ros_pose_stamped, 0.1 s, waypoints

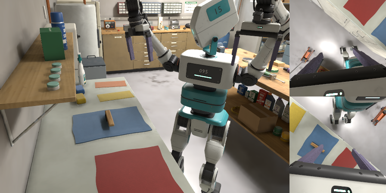R 406 -270 410, -5 17 -98, 25 96 15, 122. L 406 241 458, 0 0 -100, 0 -100 0, 128. Camera 1374 258 723, -80 -42 -43, -47 88 2
right_pose: {position: {x: 0.4058, y: -0.2704, z: 0.4103}, orientation: {x: -0.123, y: -0.988, z: -0.081, w: 0.034}}
right_gripper: {position: 0.1220}
left_pose: {position: {x: 0.4057, y: 0.2413, z: 0.4582}, orientation: {x: 1.000, y: 0.001, z: 0.000, w: 0.001}}
left_gripper: {position: 0.1280}

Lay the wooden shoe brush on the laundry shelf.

right_pose: {position: {x: 0.4069, y: -0.2999, z: 0.3655}, orientation: {x: -0.239, y: -0.955, z: -0.162, w: 0.067}}
right_gripper: {position: 0.1170}
left_pose: {position: {x: 0.4057, y: 0.2412, z: 0.4581}, orientation: {x: 1.000, y: 0.001, z: 0.000, w: 0.000}}
